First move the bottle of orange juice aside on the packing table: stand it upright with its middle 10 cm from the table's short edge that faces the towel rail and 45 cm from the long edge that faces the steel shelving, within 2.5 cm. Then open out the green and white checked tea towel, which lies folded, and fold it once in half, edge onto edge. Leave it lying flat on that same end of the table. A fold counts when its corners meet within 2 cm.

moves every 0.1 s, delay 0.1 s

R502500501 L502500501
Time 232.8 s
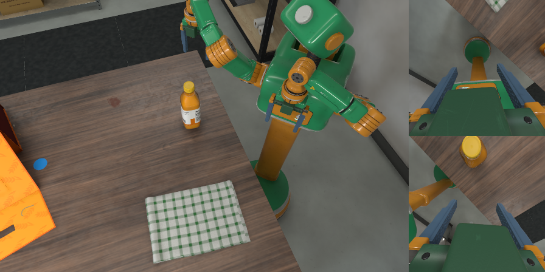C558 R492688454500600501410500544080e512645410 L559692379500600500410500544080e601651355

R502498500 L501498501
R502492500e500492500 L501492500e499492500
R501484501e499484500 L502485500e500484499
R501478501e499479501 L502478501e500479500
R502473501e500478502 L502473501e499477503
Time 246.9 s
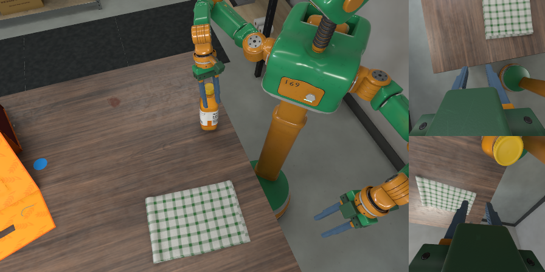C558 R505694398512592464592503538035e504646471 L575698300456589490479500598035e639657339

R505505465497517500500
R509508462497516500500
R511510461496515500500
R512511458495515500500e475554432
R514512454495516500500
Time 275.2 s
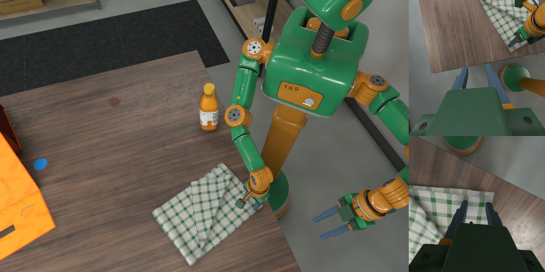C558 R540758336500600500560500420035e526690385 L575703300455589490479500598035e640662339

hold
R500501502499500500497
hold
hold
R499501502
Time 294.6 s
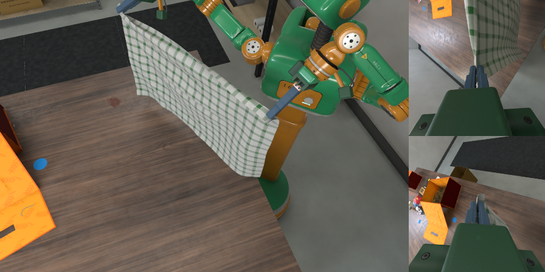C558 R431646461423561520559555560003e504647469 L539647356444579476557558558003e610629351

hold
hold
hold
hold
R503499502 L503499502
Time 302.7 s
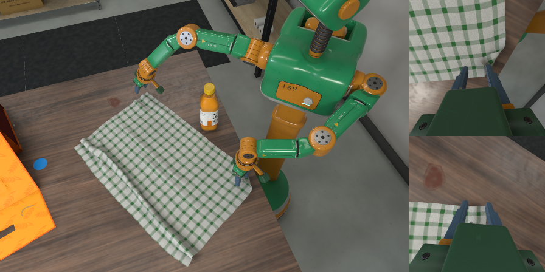C558 R427747464467588533570500571035e488663449 L531747356500600500570500571035e583678355

hold
hold
hold
hold
L489504498
L487506497
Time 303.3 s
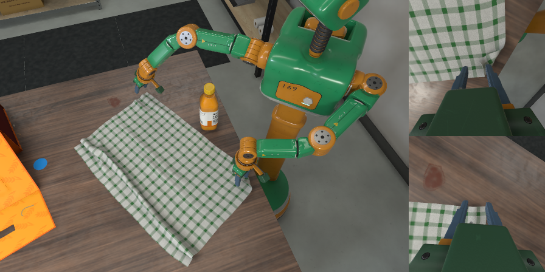C558 R427747464467588533570500571035e488663449 L530747356500600500570500571035e582678355

L494503500
hold
hold
hold
L503500500
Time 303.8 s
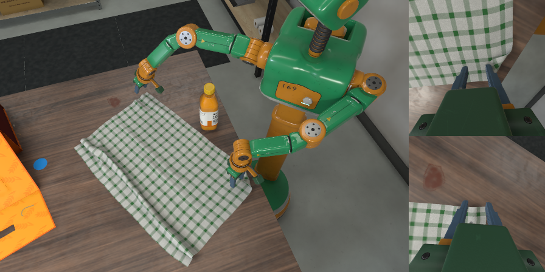C558 R427747465467588533570500571035e488663449 L527748355500600500570500571035e578679361

L501500500499499502500
L494503497498499507500
L487505494496500512500
L488510495496500513500
L493513498497500510500
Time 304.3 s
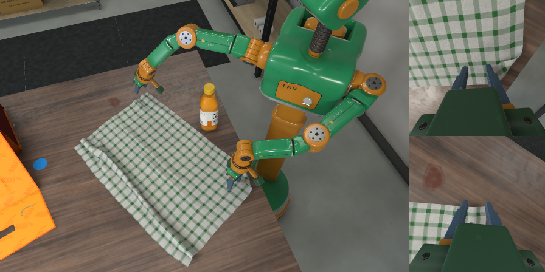C558 R427747465467589533570500571035e488663449 L523750353489599496569511572035e580680358

L501513501
L509511503500500501500
L516507505501500497500
L521503507502500493500
L523502508503500492500
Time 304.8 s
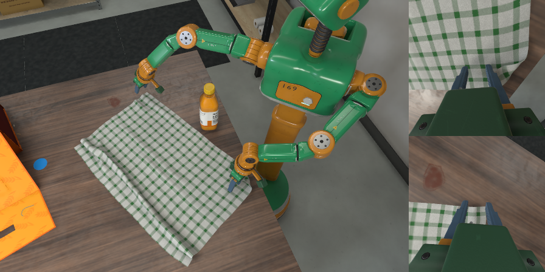C558 R427747465467589533570500571035e488663449 L526756354485599495568513572035e585684355

L524501509503500493500
L524501509502500494500
L523500508501500495500
L522500507501500495500
L520498507501500496500
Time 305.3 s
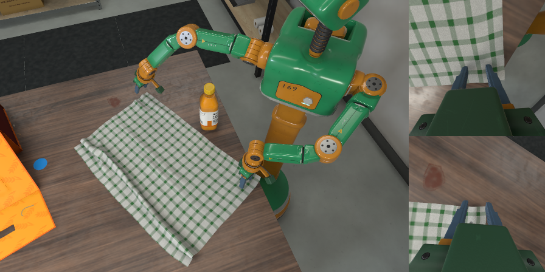C558 R427747465467589533570500571035e488663449 L537757358496600499569504572035e589684351

L516493506501500497500
L511490504
L507492502
hold
hold
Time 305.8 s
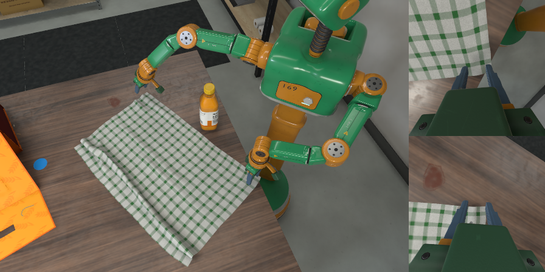C558 R427747465467589533570500571035e488663449 L543754360499600499569501572035e593683348

hold
hold
R505512493499499499500 L501505504
R506524488498499499500 L501510507
R505523493 L501511506
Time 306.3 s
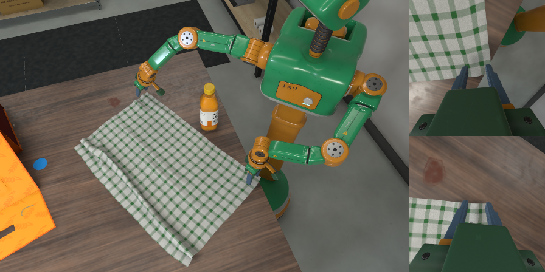C558 R428751463468589532570499572035e489667451 L543755361500600500569500572035e592684349

R504519492499500500500 L501510504
R503510496 L502508501
R503503498499500500489 L502503499500501500490
R503503499
R503503499500500499490 L501503499500500500490
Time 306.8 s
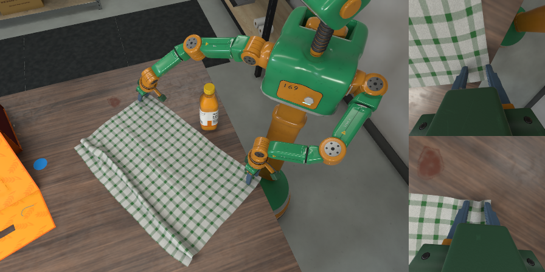C558 R429757461468590531570500571024e492680453 L543758362500600500570500571027e592686350

R502503500500500499490 L501503499500499500490
R501503500499500499490 L500503500500500500490
R502503500499500500493 L500503500500500500492
R502503500500500500495 L501503499500500500492
R502503500 L501503498499500500495
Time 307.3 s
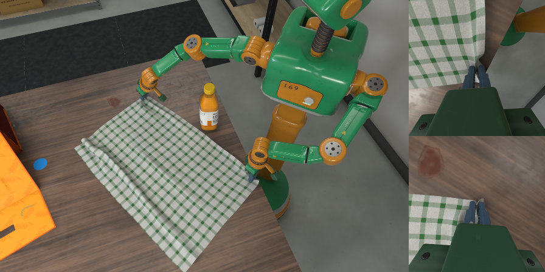C558 R429757461468590531570500571003e492680453 L543758362499600500570500572007e592686350

hold
hold
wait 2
R501490502499500501500 L500490498
R502479501498500501500 L499478497499500502500
R505473498498500501500e486440479 L499471497499500503500e506484490
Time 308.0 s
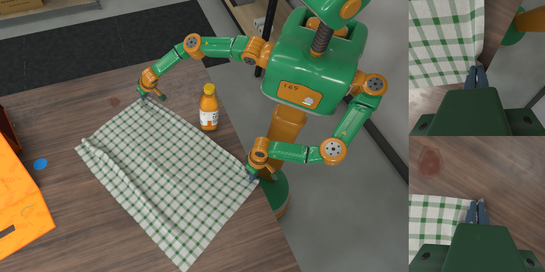C558 R429755461468589531570501571003e491677454 L543757362499600500570501572002e592685350

R507465499497501504500 L500465496498500505500
R505452508497504507500 L500459494497500507500
R504445507495503509500 L498452492496500509500
R504449503493501509500 L496450493495501510500
R502449503493501510500 L495448493495501510500
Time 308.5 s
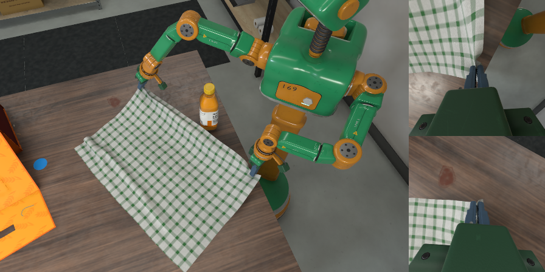C558 R429736460459588525569512571003e490646445 L541737359488599495569512571002e597675343

R501450502494502510500 L495448492495501511500
R502450502495502510500 L497449494495501510500
R504449502496502510500 L499449496496500509500
R505455504498502509500 L502454499497500507500
R505463505500502507500 L504463502498501505500
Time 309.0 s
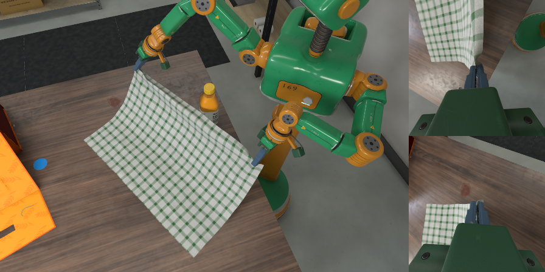C558 R430709461444581516566533567003e503627448 L539709355470594487566531568002e602663340

R505470503500501505500e521492517 L504469504499501504500
R505469502500501505500e527505544 L504467505499501504500
R504459505502502508500e531521559 L506460507498501504500
R504450509502503510500e527531554 L508454509498501505500
R505448509502504511500e518530537 L509452508498501506500
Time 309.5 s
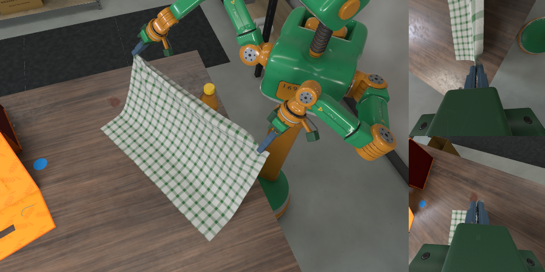C558 R432690462435574518564540566003e518626464 L541690357462591485565538566002e604653340

R505451507501505511500e511522522 L507454505497501507500e510469508
R503454503500505511500e506515513 L504457501496501508500e513469509
R501458500499504511500e501511508 L501460499495502510500
R498463498498504512500e497511506 L499464497494502511500
R496467497497504512500e493512504 L497467496493502511500
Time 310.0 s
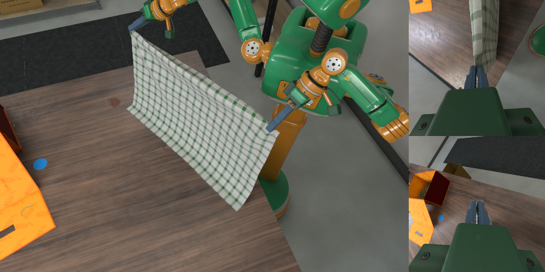C558 R435665465424561523560551561003e524637476 L543666359450584480560550562002e610639344

R494469495496503512500e491511502 L495470494492501511500
R495474495496502510500e491508501 L496476494493501510500
R497485497498502507500e494505500 L498486496496501507500
hold
R501499500500500501500
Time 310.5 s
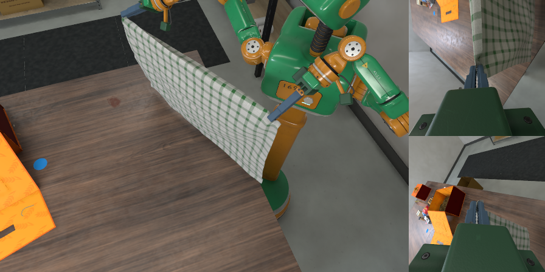C558 R432652463416549524554565554003e520641477 L540652357436572473552566554002e613636345

hold
hold
hold
hold
hold
